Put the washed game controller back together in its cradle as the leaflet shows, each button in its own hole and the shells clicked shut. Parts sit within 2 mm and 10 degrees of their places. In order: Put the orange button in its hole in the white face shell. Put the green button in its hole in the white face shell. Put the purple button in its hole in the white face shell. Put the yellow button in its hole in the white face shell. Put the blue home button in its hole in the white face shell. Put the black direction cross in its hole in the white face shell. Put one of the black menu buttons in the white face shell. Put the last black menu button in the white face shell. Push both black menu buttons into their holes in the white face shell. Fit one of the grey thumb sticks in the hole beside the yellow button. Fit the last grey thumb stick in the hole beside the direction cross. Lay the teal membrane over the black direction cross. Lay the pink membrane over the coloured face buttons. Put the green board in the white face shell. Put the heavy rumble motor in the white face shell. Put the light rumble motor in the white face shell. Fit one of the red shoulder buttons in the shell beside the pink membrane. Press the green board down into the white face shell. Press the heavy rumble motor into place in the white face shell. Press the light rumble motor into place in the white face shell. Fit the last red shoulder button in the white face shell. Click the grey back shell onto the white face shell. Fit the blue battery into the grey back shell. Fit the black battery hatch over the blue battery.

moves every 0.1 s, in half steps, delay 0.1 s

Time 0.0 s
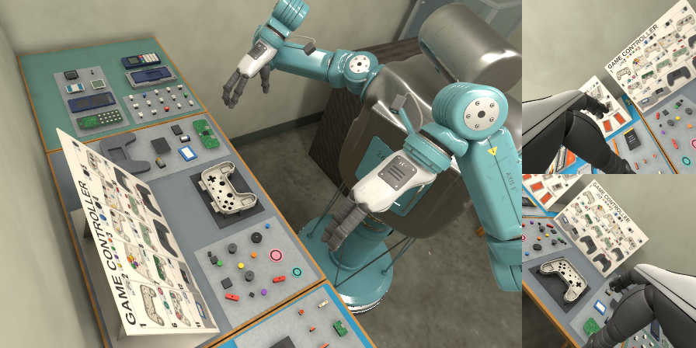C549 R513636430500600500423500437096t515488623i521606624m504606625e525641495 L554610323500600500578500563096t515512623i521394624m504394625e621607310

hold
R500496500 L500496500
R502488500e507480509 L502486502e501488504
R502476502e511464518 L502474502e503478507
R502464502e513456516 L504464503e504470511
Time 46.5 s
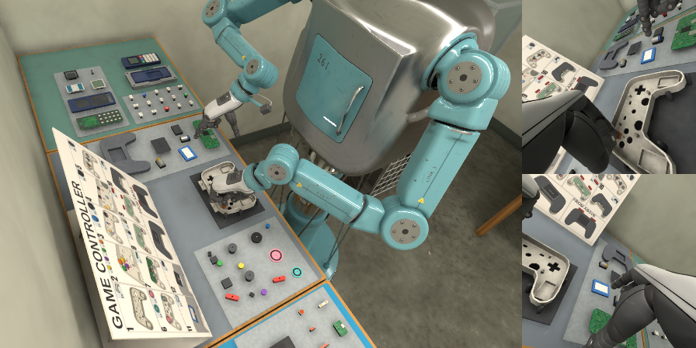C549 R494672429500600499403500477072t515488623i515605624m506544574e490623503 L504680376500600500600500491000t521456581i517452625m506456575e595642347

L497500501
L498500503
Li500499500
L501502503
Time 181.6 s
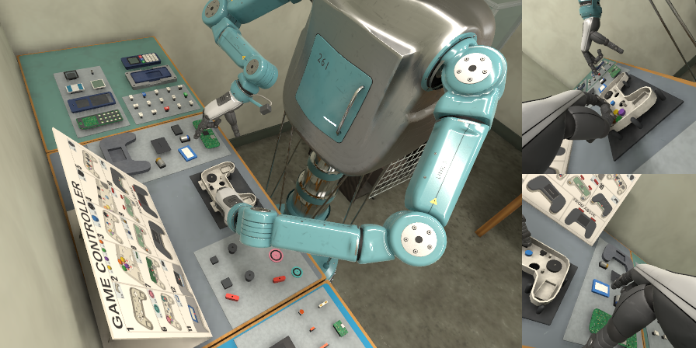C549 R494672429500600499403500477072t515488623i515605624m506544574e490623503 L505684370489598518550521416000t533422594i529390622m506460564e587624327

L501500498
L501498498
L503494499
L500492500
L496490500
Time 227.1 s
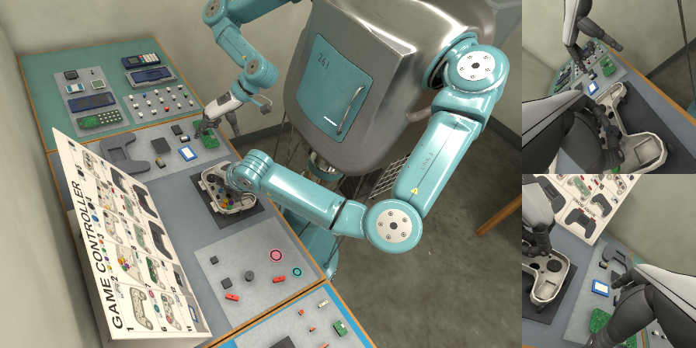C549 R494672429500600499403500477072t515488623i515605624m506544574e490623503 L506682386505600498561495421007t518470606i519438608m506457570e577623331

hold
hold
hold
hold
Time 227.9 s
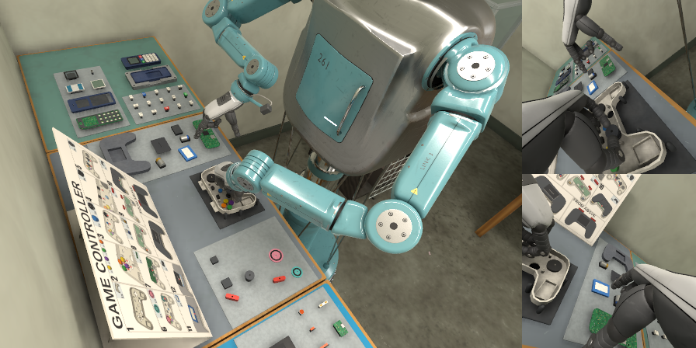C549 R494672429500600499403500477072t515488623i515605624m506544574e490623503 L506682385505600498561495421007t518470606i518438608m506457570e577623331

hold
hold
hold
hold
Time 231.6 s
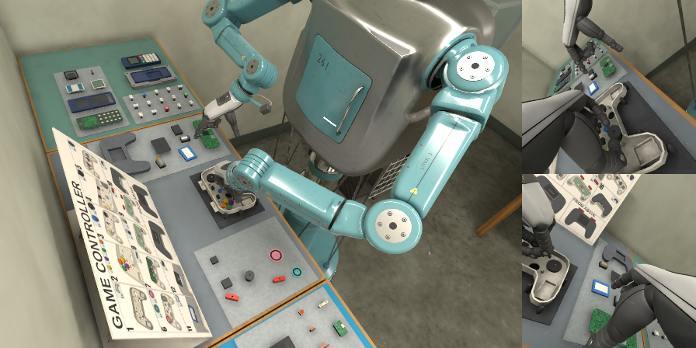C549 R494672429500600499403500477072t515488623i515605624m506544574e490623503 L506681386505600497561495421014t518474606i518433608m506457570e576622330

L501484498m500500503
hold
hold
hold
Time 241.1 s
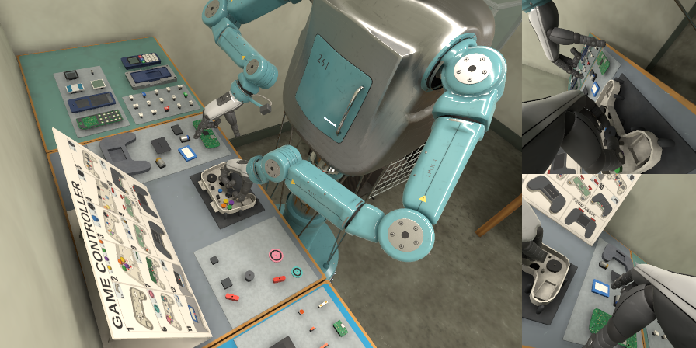C549 R494672429500600499403500477072t515488623i515605624m506544574e490623503 L506682386475595479560498420009t517470606i518437608m506457574e586627330

Lt500502500i500501499
Lt500501499i500501498m500500498
Lt500498499i500502499m500500497
Li500503500
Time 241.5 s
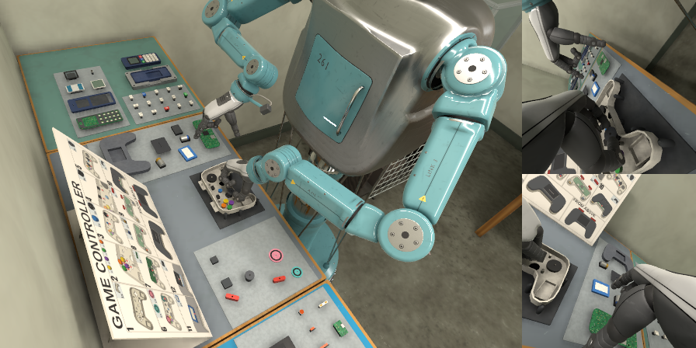C549 R494672429500600499403500477072t515488623i515605624m506544574e490623503 L506682386475595479560498420009t517471606i518438607m506457573e586627330

Lt500498500m500500498
Lm500500498
L500500500
L498496499
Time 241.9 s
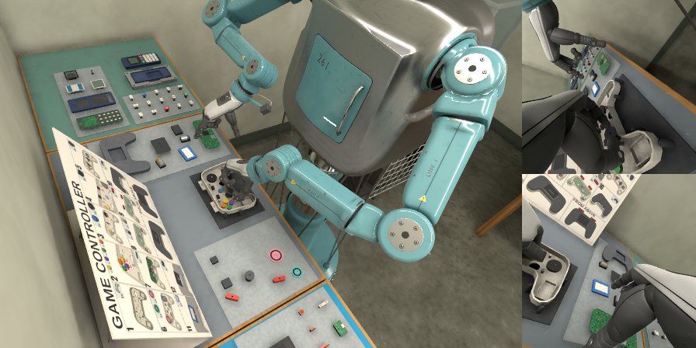C549 R494672429500600499403500477072t515488623i515605624m506544574e490623503 L506682386475595479560499420008t517470607i518438609m506457570e586626330

L498492499
L498490499
L498494499500496488500
L496498500501494475500
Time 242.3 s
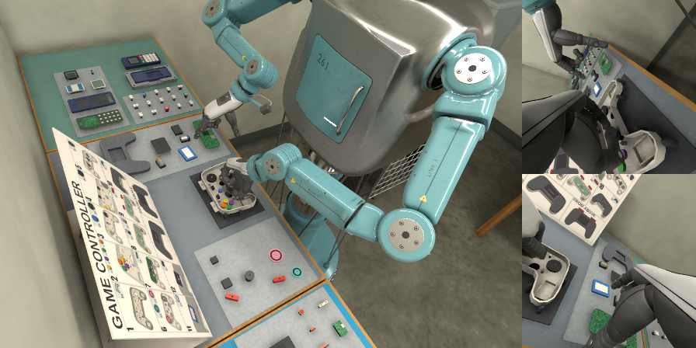C549 R494672429500600499403500477072t515488623i515605624m506544574e490623503 L506681386476595479560498420008t517470607i518438609m506457570e585626329

L495500501503494469500
L496500500502494466500
L496500500502492466500
L497500501503494469500
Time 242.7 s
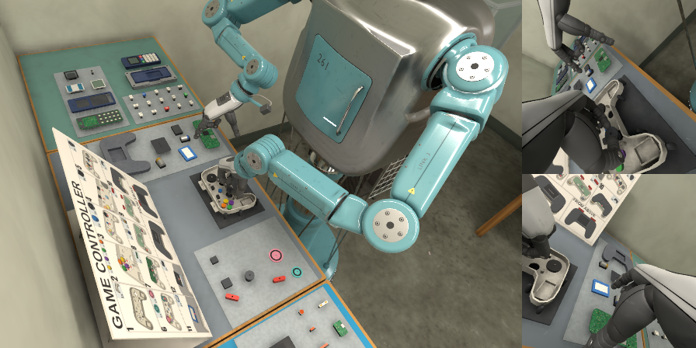C549 R494672429500600499403500477072t515488623i515605624m506544574e490623503 L506681386500598480562485423008t517470607i518438609m506457570e577623331

L497500501501496479500
hold
hold
hold
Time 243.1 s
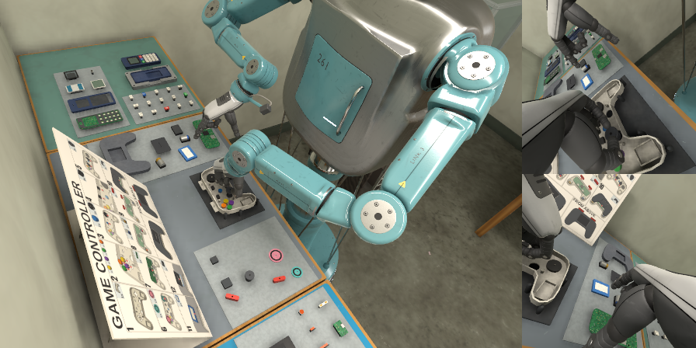C549 R494672429500600499403500477072t515488623i515605624m506544574e490623503 L506681386512597481562477425008t517470607i518438609m506457570e571622334

hold
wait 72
L499500502495500492500
L498500503491500488500
L498502503490500489500
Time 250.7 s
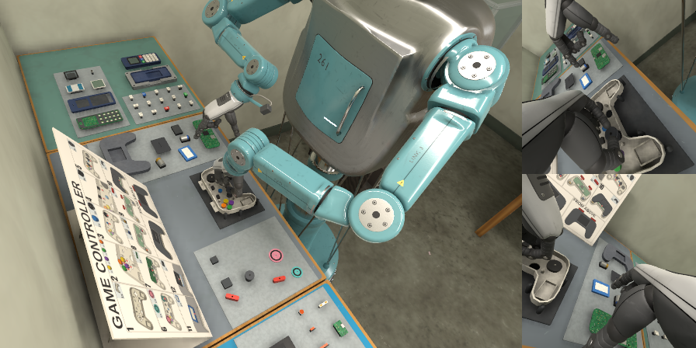C549 R494672429500600499403500477072t515488623i515605624m506544574e490623503 L506681386515596479561474425008t517470607i518438609m506457570e570621334

L499504502491500492500
hold
L500502500
L500502500
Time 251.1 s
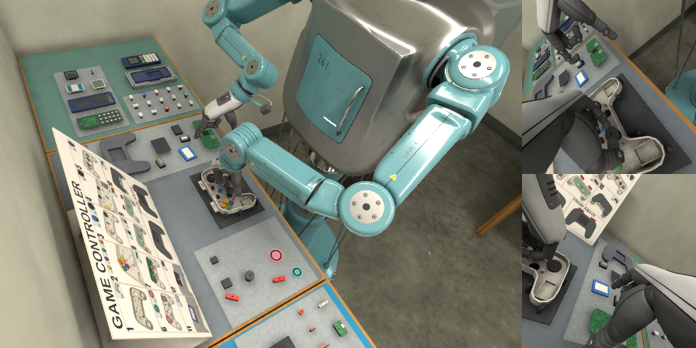C549 R494672429500600499403500477072t515488623i515605624m506544574e490623503 L506681386520594474560467427008t517470607i518438609m506457570e566620337

L499502502
hold
L499500502
L499500502502500501500
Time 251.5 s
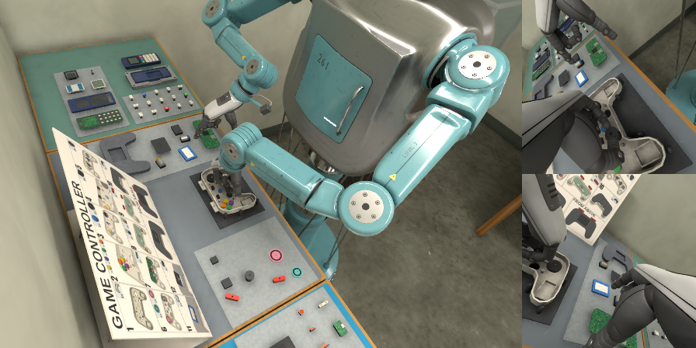C549 R494672429500600499403500477072t515488623i515605624m506544574e490623503 L506682387520594474560467427008t517470607i518438609m506457570e566621337

L500502500503500502500
L502502497507500504500
L500502496510500506500
hold
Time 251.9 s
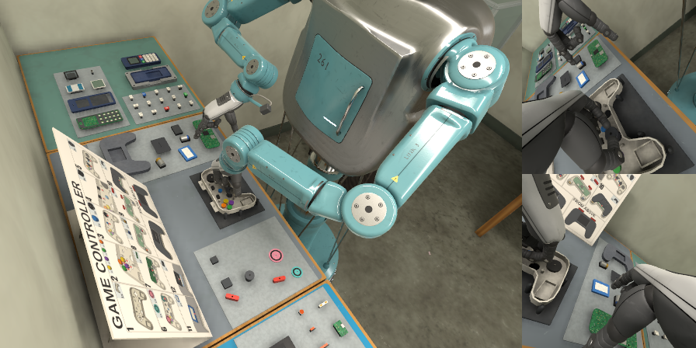C549 R494672429500600499403500477072t515488623i515605624m506544574e490623503 L506682386518596477560471426008t517470607i518438609m506457570e567621336

hold
hold
hold
hold
hold
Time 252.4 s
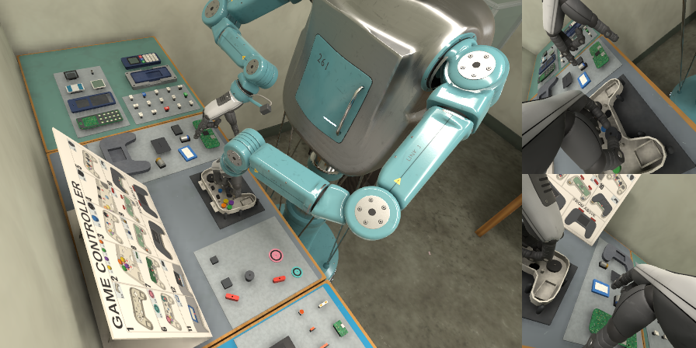C549 R494672429500600499403500477072t515488623i515605624m506544574e490623503 L506682386516596479561473425008t517470607i518438609m506457570e568622336

hold
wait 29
L501502498503500502500
L501502498507500504500
L503502499507500504500
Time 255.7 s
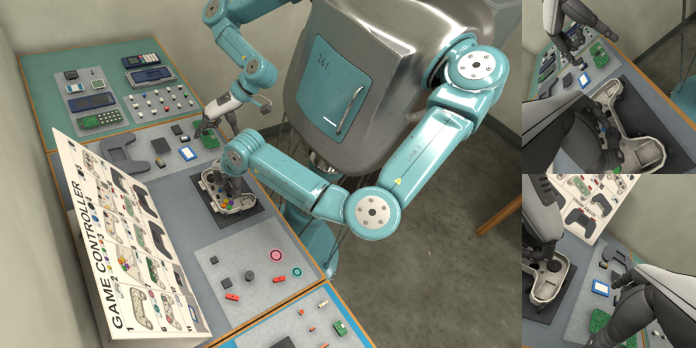C549 R494672429500600499403500477072t515488623i515605624m506544574e490623503 L506682386516597480561474425008t517470607i518438609m506457570e569622335

L503502499505500503500
L501502498506500501500
L501502498
L501502498
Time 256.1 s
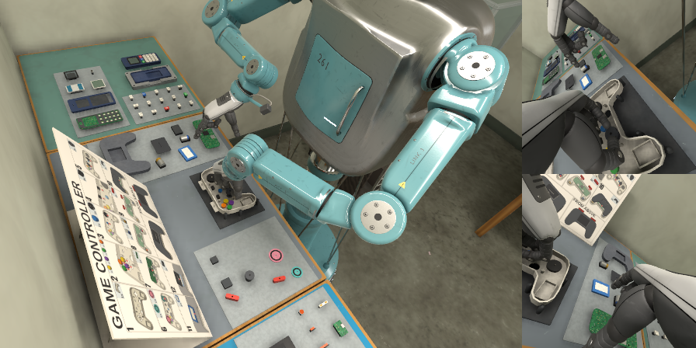C549 R494672429500600499403500477072t515488623i515605624m506544574e490623503 L506683386514598485561479424008t517470607i518438609m506457570e571622334

hold
hold
hold
hold
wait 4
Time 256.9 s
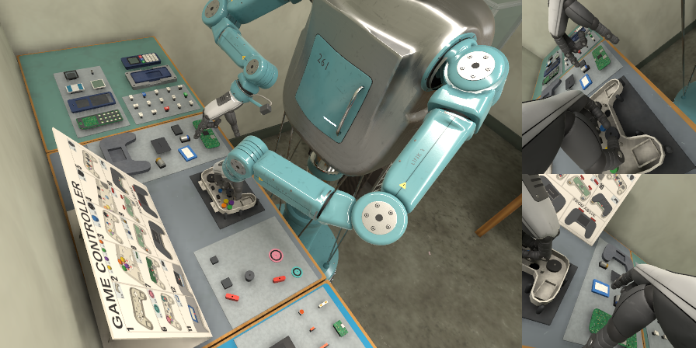C549 R494672429500600499403500477072t515488623i515605624m506544574e490623503 L506683386514598485561480424008t517470607i518438609m506457570e572623334

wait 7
L498502499
L498504499
L500506500
L500506500
hold
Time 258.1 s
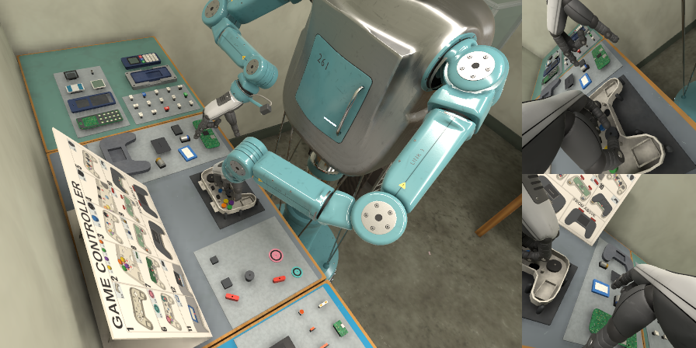C549 R494672429500600499403500477072t515488623i515605624m506544574e490623503 L506684386514598485561480424008t517470607i518438609m506457570e572623334

hold
hold
hold
hold
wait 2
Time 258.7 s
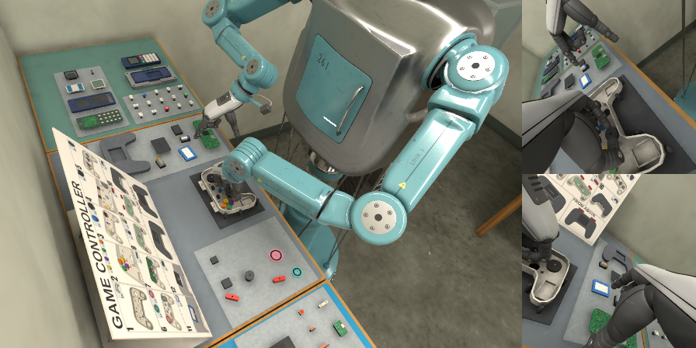C549 R494672429500600499403500477072t515488623i515605624m506544574e490623503 L506684386514598485561480424008t517470607i518438609m506457570e572623334

hold
hold
hold
hold
hold
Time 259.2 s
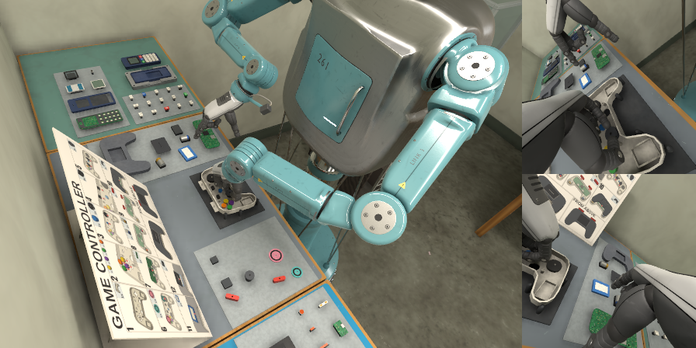C549 R494672429500600499403500477072t515488623i515605624m506544574e490623503 L506684386514598485561480424008t517470607i518438609m506457570e572623334

hold
hold
hold
hold
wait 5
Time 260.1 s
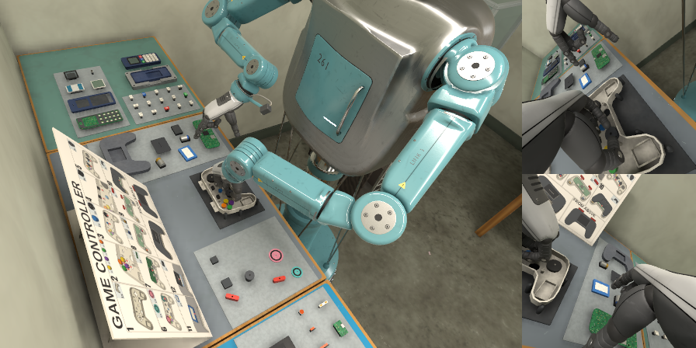C549 R494672429500600499403500477072t515488623i515605624m506544574e490623503 L506684386514598485561480424008t517470607i518438609m506457570e572623334

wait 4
Lt500500499i500502499
Lt501500500i500501500
Lt500501500i500499500
Lt500502500i500498500
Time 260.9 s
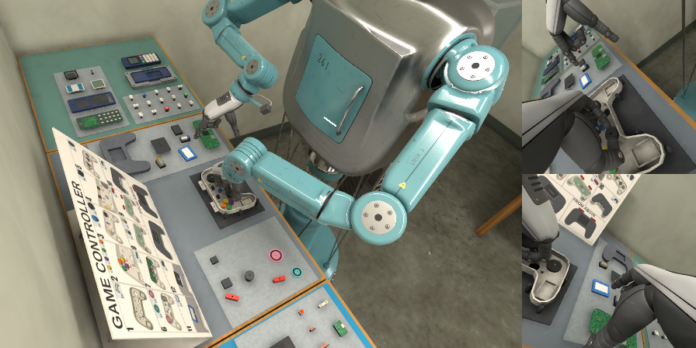C549 R494672429500600499403500477072t515488623i515605624m506544574e490623503 L506684386514598485561480424008t518470607i518438609m506457570e572623334

Lt500503501i500497500
Lt499504501i499496500
Lt499505501i499495499m500500502
Lt499505500m500500503
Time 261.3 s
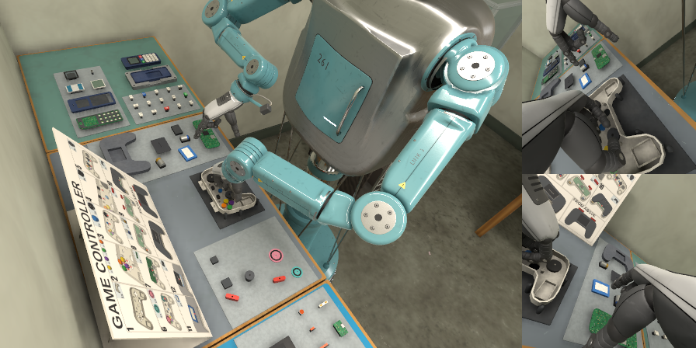C549 R494672429500600499403500477072t515488623i515605624m506544574e490623503 L506684386514598485561480424012t517473607i518435609m506457570e572623334

Lt500504499m500500503
Lt500502499m500500502
Lt500498499m500500502
Lt500497500
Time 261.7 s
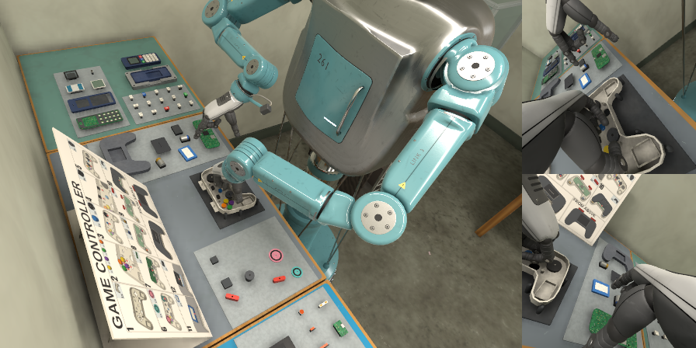C549 R494672429500600499403500477072t515488623i515605624m506544574e490623503 L506684386514598485561480424019t517478606i517432608m506457573e572623334

L501492494t500497500
L502478485
L508474460502498504500
L515482425504496505500
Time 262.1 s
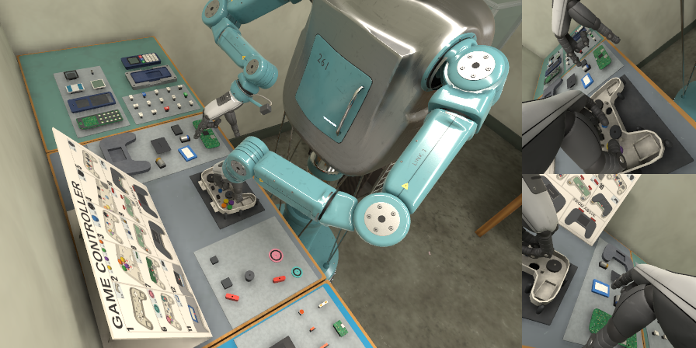C549 R494672429500600499403500477072t515488623i515605624m506544574e490623503 L506681384513598485561480424016t517475606i517431608m506457574e572622333

L521492400507494507500
L523496392509494508500e569476448
L526498392509494508500e568474455
L526500389508494510500
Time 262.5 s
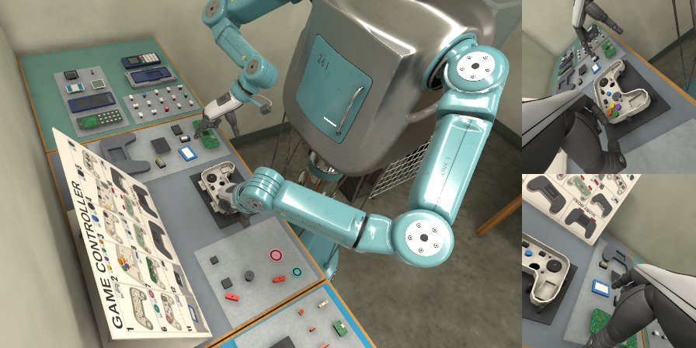C549 R494672429500600499403500477072t515488623i515605624m506544574e490623503 L511679363508599491566488425015t517475606i517431608m506457574e584618323

L526502392509494508500
L524502395509494508500
L521500408507494507500
L518502424504496505500
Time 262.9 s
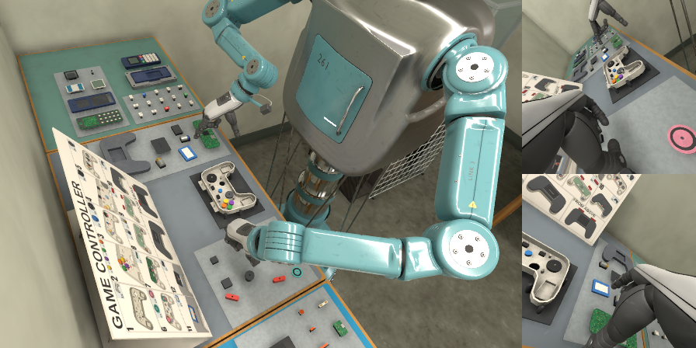C549 R494672429500600499403500477072t515488623i515605624m506544574e490623503 L516679340502600498569498428015t517475606i517431608m506457574e597614317

L513504445503498502500
L509508466502498501500
L503508483
L501504494
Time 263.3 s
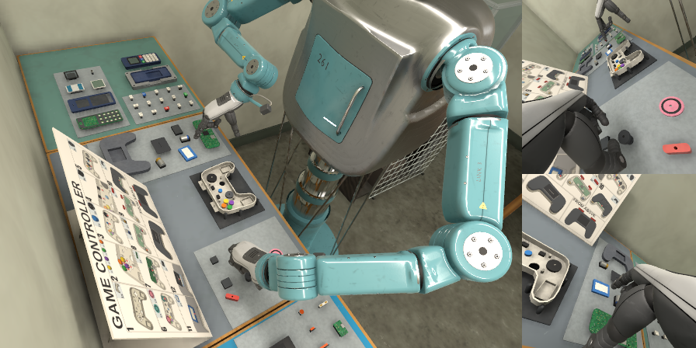C549 R494672429500600499403500477072t515488623i515605624m506544574e490623503 L519680330500600501571501429015t517475606i517431608m506457574e601613316

hold
hold
hold
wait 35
L506510506
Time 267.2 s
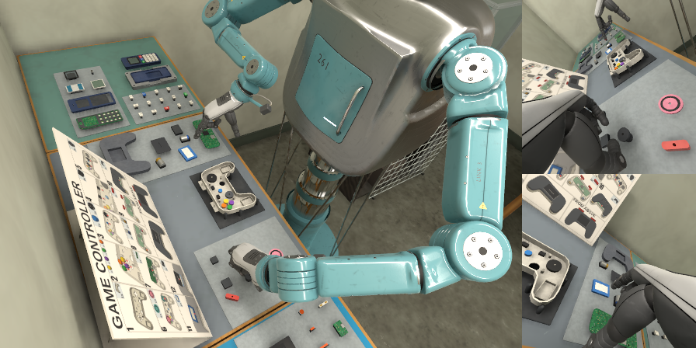C549 R494672429500600499403500477072t515488623i515605624m506544574e490623503 L519681329500600500571500429015t517475606i517431608m506457574e602613316

L512520512
L511524509
L506520501
L503516499
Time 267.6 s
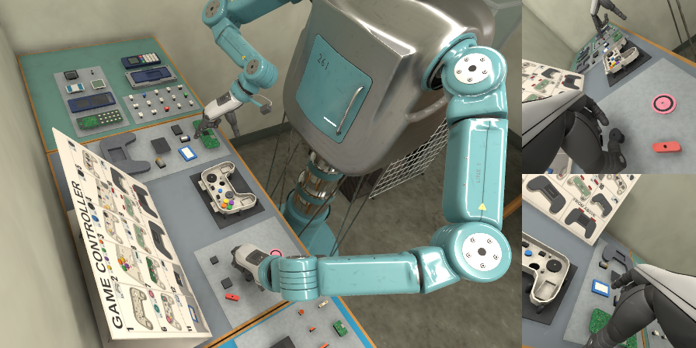C549 R494672429500600499403500477072t515488623i515605624m506544574e490623503 L521684331500600500571500429015t517475606i517431608m506457574e603614316

L500510500
hold
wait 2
Lt500498500i500503500
Lt501496500i501505500
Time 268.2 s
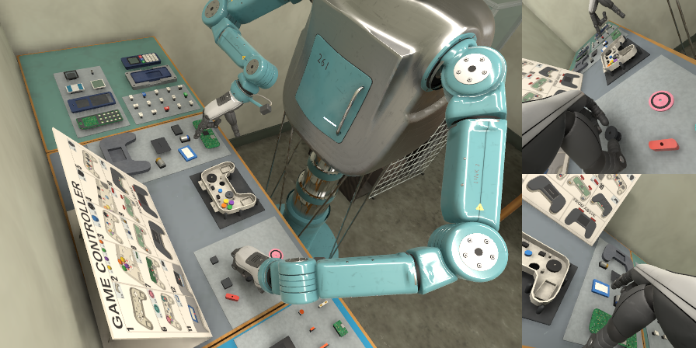C549 R494672429500600499403500477072t515488623i515605624m506544574e490623503 L521686331500600500571500429015t517475606i517432608m506457574e602615317

Li501505500
Lt501497500i501505500
Lt500498500i500505500
Lt500499500i500503500
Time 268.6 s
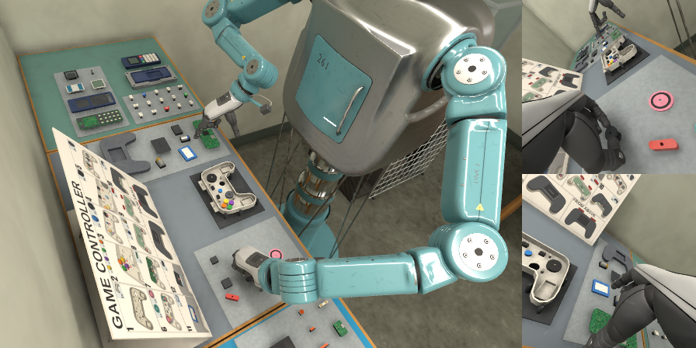C549 R494672429500600499403500477072t515488623i515605624m506544574e490623503 L521686331500600500571500429009t518471606i518437608m506457574e602615317

Lt500501499i500501499m500500499
Lm500500497
Lt500498499i500503499
Lm500500497
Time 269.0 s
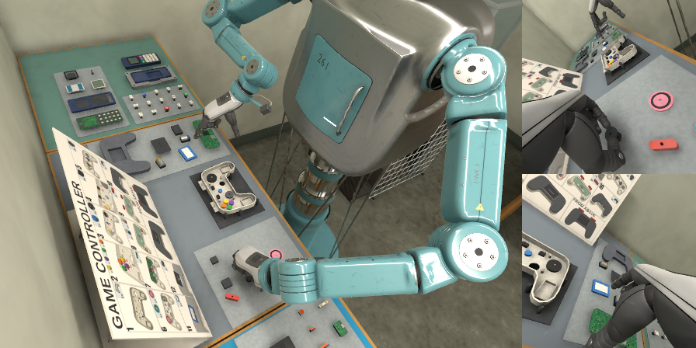C549 R494672429500600499403500477072t515488623i515605624m506544574e490623503 L521686331500600500571500429009t518472606i518438608m506457572e602615317

hold
hold
hold
L500494500
L500486500
